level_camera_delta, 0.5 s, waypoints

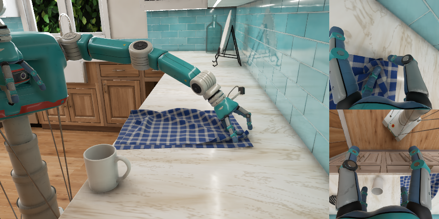R -402 168 601, 0 100 0, 81 0 58, 126, tips 0 -73 123, 72 0 123, 0 72 123, -72 0 123. L 259 369 741, 63 71 -32, 61 -70 -37, 25, tips 0 20 123, 94 0 110, 0 -19 122, -94 0 110. Camera 401, -1 36 93, 100 3 0

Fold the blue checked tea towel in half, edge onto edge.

R500500500500500500500 L477461525502500503519t500510500i503500499m500488501r498500499
